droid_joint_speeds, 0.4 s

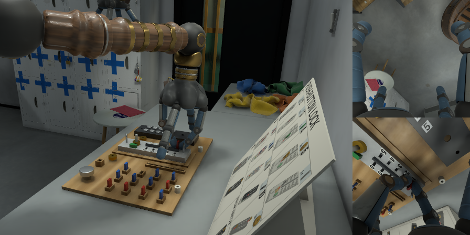R joints 8 78 -87 58 77 -93 65, 805 -7 48, -6 -10 -99, 96 -26 -3, 2, tips 0 -11 179, 139 0 163, 0 11 179, -139 0 163. L joints -20 97 80 118 -101 -95 -10, 489 544 283, 0 0 -100, 0 -100 0, 195, tips 0 110 179, 110 0 179, 0 -110 179, -110 0 179. Torso joints 306. Camera 839 -767 402, -5 94 -34, 100 7 3

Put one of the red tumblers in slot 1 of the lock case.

[0.00, 0.01, 0.01, 0.01, 0.00, -0.01, 0.01, 1.00, 0.000, 0.000, 0.000, 0.000, 0.000, 0.000, 0.000, 0.000, 0.000, 0.000, 0.000, 0.000, 0.00, 0.00, 0.00, 0.00, 0.00, 0.00, 0.00, 0.00, 0.000, 0.000, 0.000, 0.000, 0.000, 0.000, 0.000, 0.000, 0.000, 0.000, 0.000, 0.000, 0.000]
